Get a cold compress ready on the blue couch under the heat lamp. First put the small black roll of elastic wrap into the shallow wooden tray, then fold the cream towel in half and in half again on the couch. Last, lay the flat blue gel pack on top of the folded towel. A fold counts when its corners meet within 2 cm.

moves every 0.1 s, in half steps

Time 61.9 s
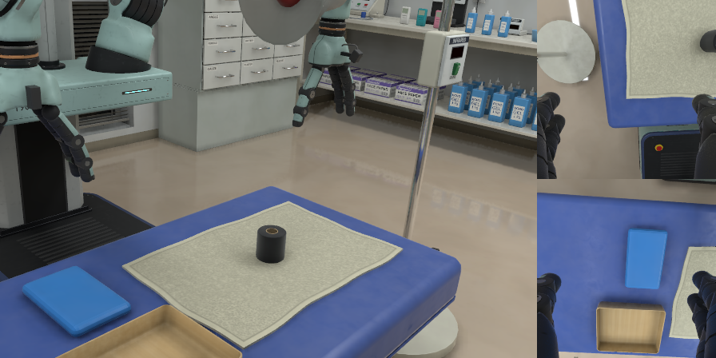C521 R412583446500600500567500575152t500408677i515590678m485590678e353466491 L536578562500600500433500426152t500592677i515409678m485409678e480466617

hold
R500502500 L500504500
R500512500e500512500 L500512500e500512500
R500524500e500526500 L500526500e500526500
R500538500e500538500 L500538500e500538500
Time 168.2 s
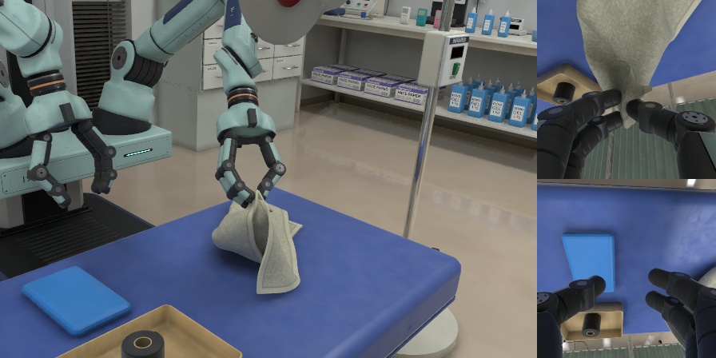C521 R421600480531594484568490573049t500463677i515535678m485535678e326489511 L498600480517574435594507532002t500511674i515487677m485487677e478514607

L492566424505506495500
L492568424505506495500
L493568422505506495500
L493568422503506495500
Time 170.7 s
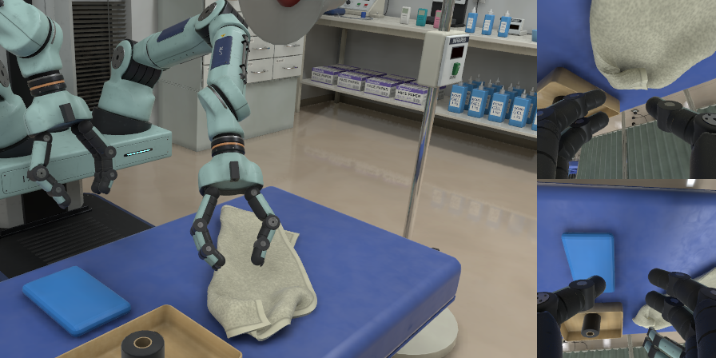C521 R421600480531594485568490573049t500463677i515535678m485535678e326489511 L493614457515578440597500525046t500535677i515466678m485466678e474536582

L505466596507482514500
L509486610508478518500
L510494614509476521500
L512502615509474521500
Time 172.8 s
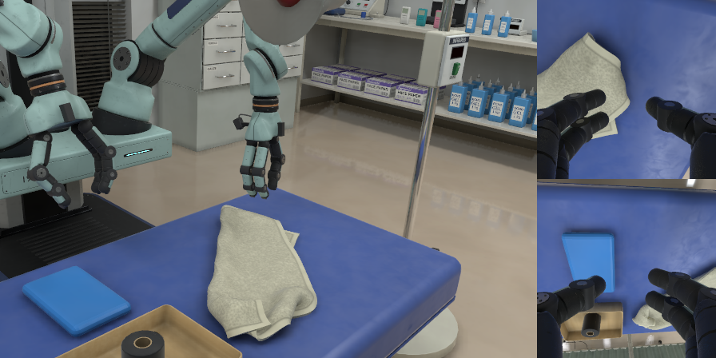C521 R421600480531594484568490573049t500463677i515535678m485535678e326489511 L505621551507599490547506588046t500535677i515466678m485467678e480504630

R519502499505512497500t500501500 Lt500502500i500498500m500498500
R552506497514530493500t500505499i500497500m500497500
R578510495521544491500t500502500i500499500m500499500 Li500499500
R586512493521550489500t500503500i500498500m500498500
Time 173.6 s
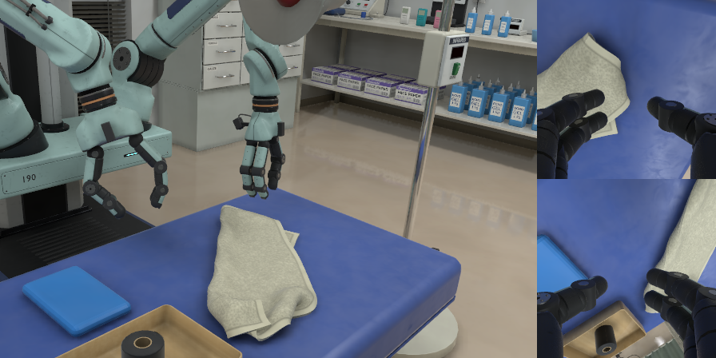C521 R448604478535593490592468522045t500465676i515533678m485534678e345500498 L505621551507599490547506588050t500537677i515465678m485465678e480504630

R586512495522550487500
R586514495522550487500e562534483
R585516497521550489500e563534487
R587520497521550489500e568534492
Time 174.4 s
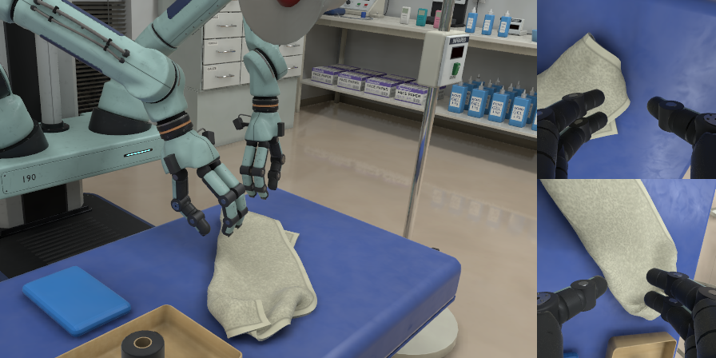C521 R485613478542591492574461445045t500465676i515533678m485534678e375516494 L505622551506599490546507589050t500537677i515465678m485465678e480505630

R591536509525550492500 L484538475498484516500
R591538509525550492500 L482544475498484516500
R592538511524550494500 L486544480497488512500
R592538511524550494500 L493544488496494507500
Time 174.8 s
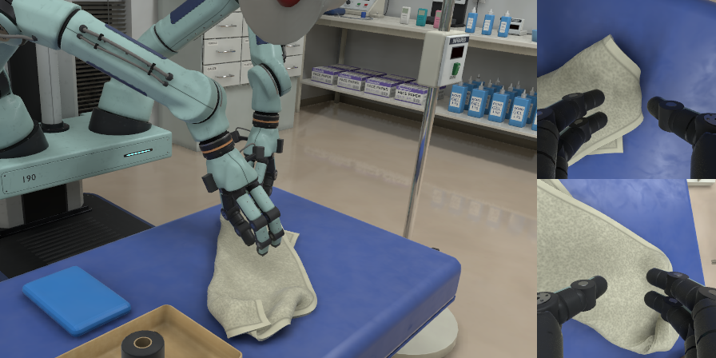C521 R502619479543590494551470419045t500465676i515533678m485534678e392527498 L502629546498599489536512592050t500537677i515465678m485465678e485512625

R592540511524550494500 L497540495
R593538509525550492500 L498534500
R572530508518540492500 L500524502
R536514503
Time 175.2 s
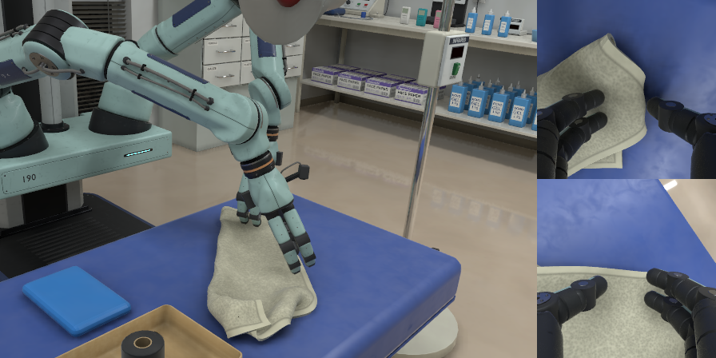C521 R522628482544590495515487402045t500465676i515533678m485534678e408542505 L501637545496599488534513593049t500536676i515465678m485465678e487515623

L500512500500500500500
Lt500502501
R500500500500500500500
Lt500502501
R500502500 Lt500503501
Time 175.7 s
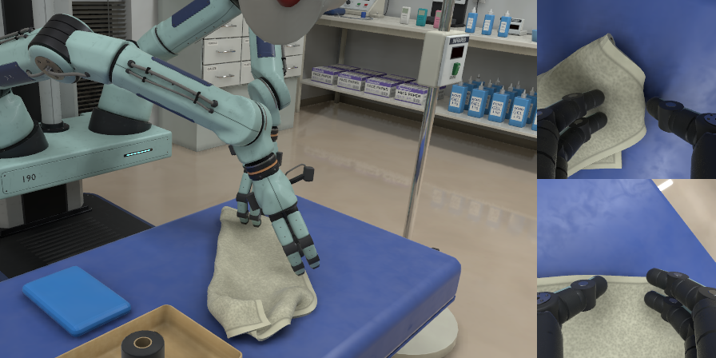C521 R523628482545589494513487402045t500465676i515533678m485534678e409543506 L501637545496599488534512593049t500536676i515465678m485464678e487515622

hold
Lt500503502
Li500500501
R500500498 Lt500503502
Lt500504501
Lt500504501
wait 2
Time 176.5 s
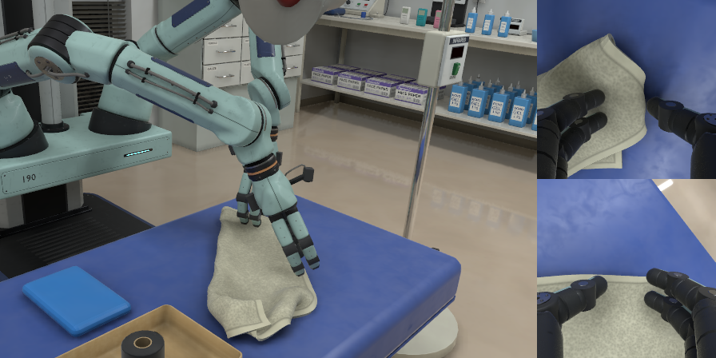C521 R523628482545589494513487402045t500465676i515533678m485534678e408543505 L501637545496599489534512593049t500536676i515465679m485465678e487515622

R502524500 Lt500504501
R502544500 Li500499499
R500552500 Lt500505501
R500538498 Lt500505502
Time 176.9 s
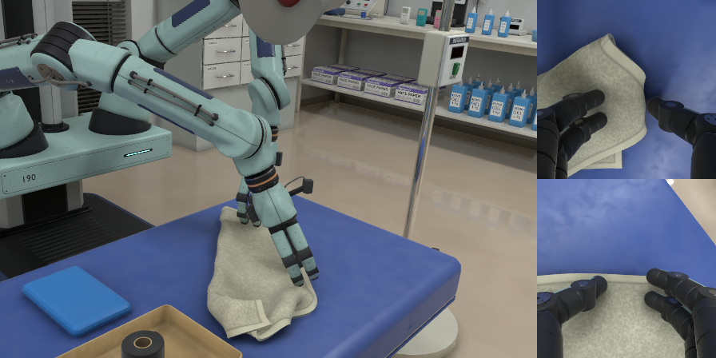C521 R523635482545589494513487402045t500465676i515533678m485534678e410546505 L501637545496599488534512593049t500536676i515465678m485465678e487515622

R500522500
hold
hold
Rt500498501
Rt500502501i500497500m500497500 Lt500498500i500503500m500503500
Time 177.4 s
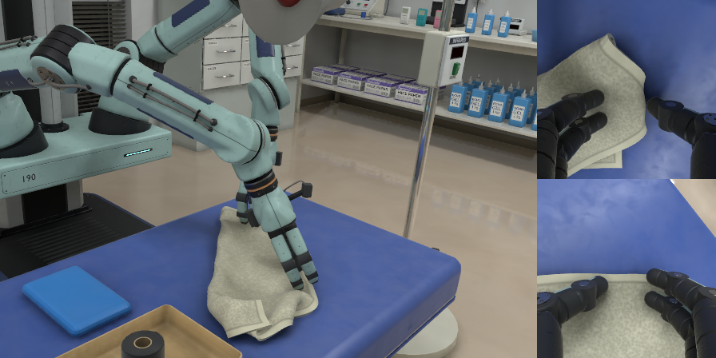C521 R523636482545589495513488402044t500466676i515533678m485534678e410547505 L501636545496599488534512593049t500536677i515464678m485465678e487515622

R500510502t500503500i500496500m500496500 Lt500495500i500504500m500505500
R499510504496500501500i500496500 L500512502495500503500
R499510504t500504500i500496500m500496500 L500510500t500495500i500504500m500505500
R499510504496500501500t500503501i500496500m500496500 Lt500495500i500504501m500505500
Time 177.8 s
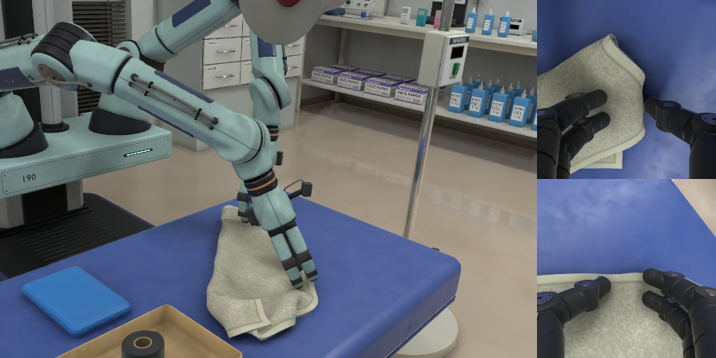C521 R523636483545589494513486402036t500471676i515528678m485530678e410546505 L501637545496599488534513593041t500532676i515468678m485469678e487515623

R500510502t500503501i500496500m500496500 L499510498495500503500t500495500i500504501m500505500
R500510502496500499500t500503501i500496500m500496500e499498498 Lt500496500i500504500m500506500
R499510504494500499500t500504500i500496500m500496500e498494500 L500510502495500503500t500496501i500506500m500506500
R497510503i500496500m500496500 Lt500496501i500506500m500506500
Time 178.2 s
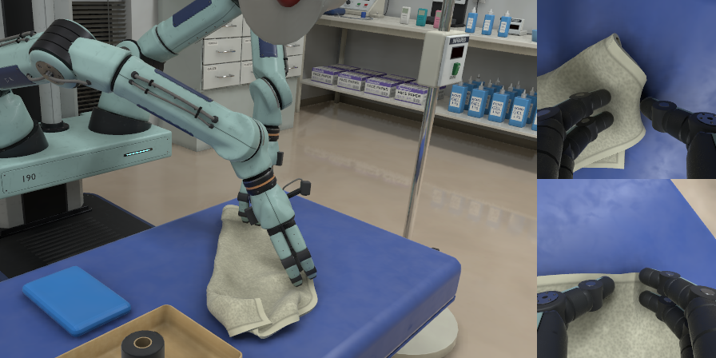C521 R523636484546588492513484402027t500475676i515523678m485526678e409545505 L501637545495599485534515593032t500527676i515473678m485473679e488515624

R499510504496500501500t500503500i500496500m500496500 L500510502496500501500t500496501i500505500m500506500
R498510501496500501500t500503501i500496500m500496500 Lt500495500i500506500m500507499
R497510503494500500500i500496500m500495500 Lt500495500i500506500m500507499
R499510504494500500500t500503501i500496500m500495500 L498510500497500503500t500495500i500506499m500507499
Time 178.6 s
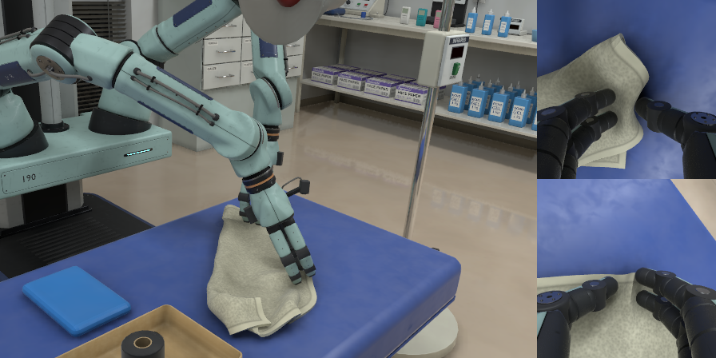C521 R523636485546588489513482403019t500479676i515519678m485522678e409543506 L501637545495599484534517593020t500521676i515479679m485478679e488515625

R499510504t500504500i500496500m500495500 Lt500496500i500506499m500507499
R499510504496500501500i500496500m500495500 L500508502498500501500t500496501i500506500
R498510501496500501500t500504501i500496501m500495500 L500508502498500501500t500496501m500506500
R497510503496500501500i500496501m500495500 L501508504498500501500t500496501i500506500m500506500
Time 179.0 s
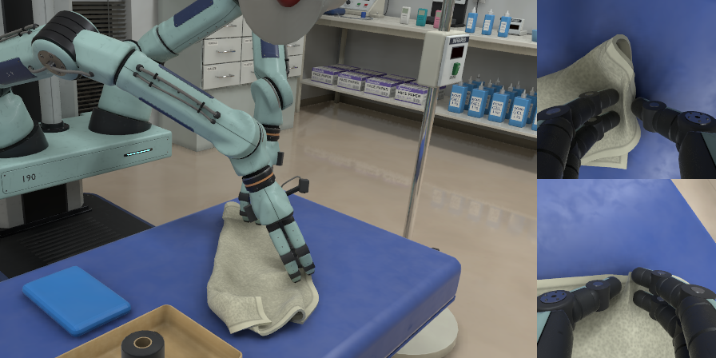C521 R523636486546588487513479403011t500483676i515514678m485518678e410541507 L501637545494598482533519592012t500516677i515482679m485481679e488515626

R499510504t500504501i500495500m500494500 Lt500495500i500507499m500507499
R499510504t500505500i500494500m500494500 L500510502498500501500t500494500i500507499m500503499
R499510504t500505500i500494500m500494500 Lt500494499i500504499
Rt500505500i500494500m500499500 Lt500495498i500506498m500508498
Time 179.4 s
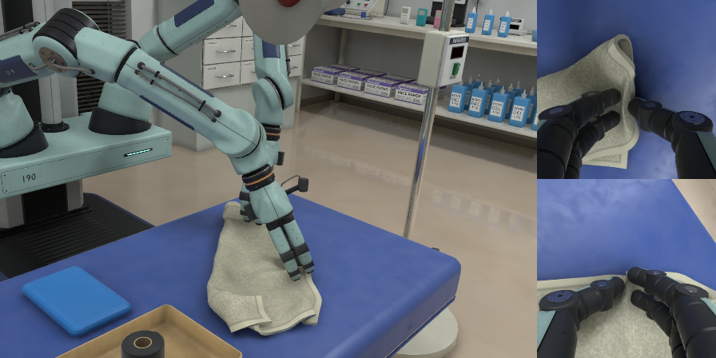C521 R523636486546588487513478403003t500487677i515510679m485515679e410540508 L501637545493598480533521592008t500513677i515484679m485481680e489516628

Rt500501499i500493499m500499499 Lt500485493i500515494m500517494
Rt500507497i500493497m500493498 Lt500476487i500522490m500524490
Rt500517492i500485493m500484494 Lt500474485i500524489m500525488
Rt500527486i500479488m500477490 Lm500524489
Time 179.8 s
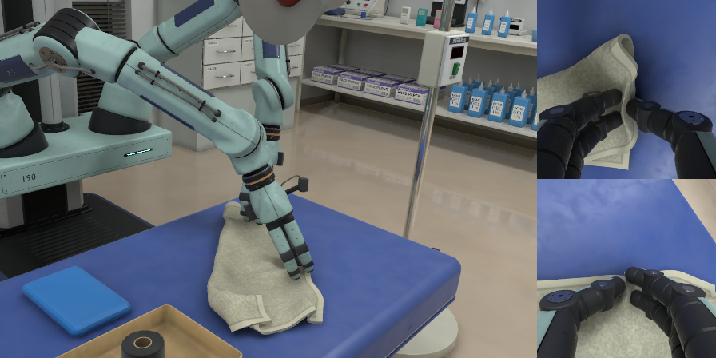C521 R523636487546588487513478403000t500488677i515507679m485513678e410540508 L501637545493598480534522592002t500510676i515486678m485485678e489516628

Rt500529485i500477488m500476490
Ri500478488 Lm500523490
Rt500527485m500479491
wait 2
R498508501t500523487i500483490m500483492 L501506504
R498506501t500504495i500501496m500499497 L501504504
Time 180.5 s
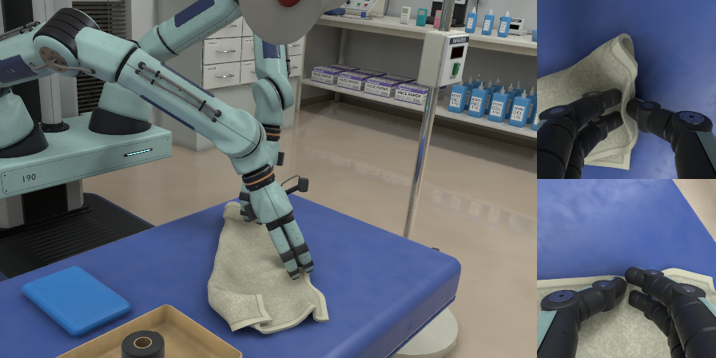C521 R522636487546588486513478403000t500489676i515508678m485512677e410540508 L501637545493598479534522592002t500510675i515486678m485486678e489516628

R500502500t500482500i500521500m500517501
R499498498t500475500i500527500m500523501 L499502504
R491482494500500506500t500472502i500526501m500525502 L496488509509492498500
R482470491503498511500t500478501i500514500m500514500 L492476516517484496500i500523490
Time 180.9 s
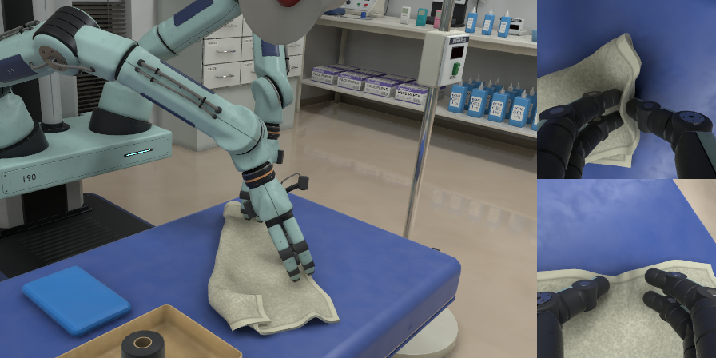C521 R521634486544589487514479403048t500464676i515534678m485535678e410539508 L501635546494598483530518594001t500510675i515487678m485487678e488514628

R480462489503496513500t500485500i500505500m500504500 L484472529518480494500
R479460486503496513500t500499500 L479478542516482494500
R480458489503498513500t500506500i500499500 L476488554512484495500
R478460488503498513500m500499500 L473494557507486498500
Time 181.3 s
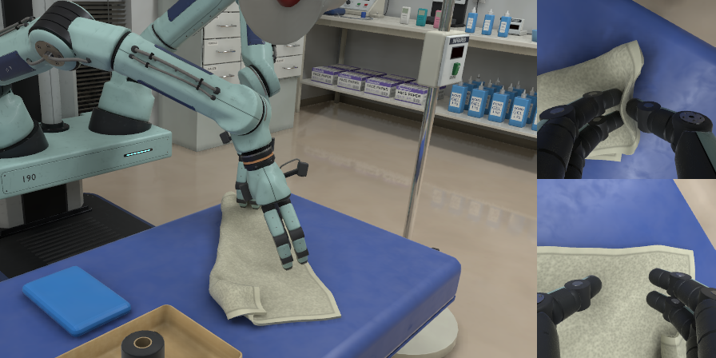C521 R517626484536593490518483403053t500460676i515536678m485536678e408537508 L496632555500600492519508598001t500510675i515487678m485487678e481506627

R478462488502496515500 L473498559505488497500
R480464489503496513500 L472500561505488497500e482474531
R487478493502498509500 L470500561505488497500e481474528
L472500561504488499500
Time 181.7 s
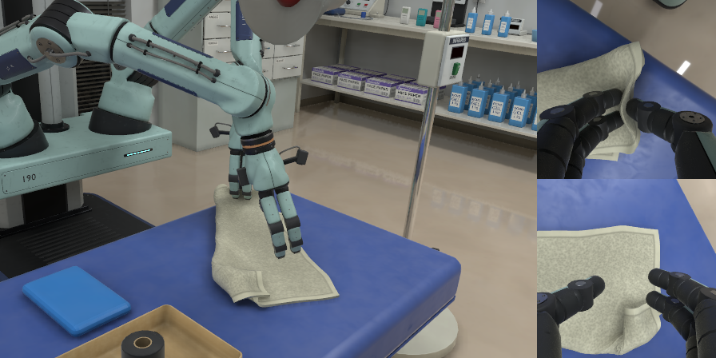C521 R513620482529595492521486403051t500462676i515535678m485536678e408536509 L491631568502600494510506599001t500510675i515487678m485487678e477500633

L473498559504488499500
L476500556507488498500
L483500535504492499500
L493500513
